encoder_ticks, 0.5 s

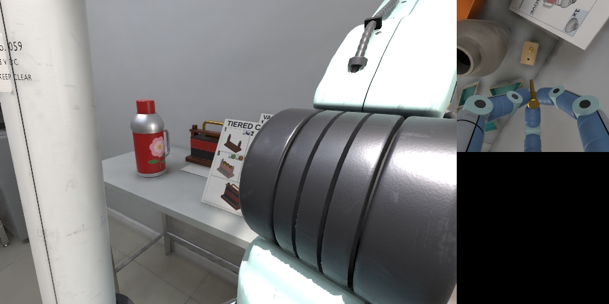R joints 30 44 41 5 87 -16, 577 -317 1176, 8 0 -100, 97 -24 8, 9, tips 0 -12 146, 11 6 146, -11 6 146. Torso joints 315. Base. Camera -167 47 1238, 91 25 -32, 28 -96 3
2392,2550,2516,2102,3036,1865,9,0,-12,146,11,6,146,-11,6,146,315,0,0,2048

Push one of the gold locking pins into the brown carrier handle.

2349,2381,2736,2095,2987,1904,0,0,-4,143,1,1,141,-1,1,140,315,0,0,2048
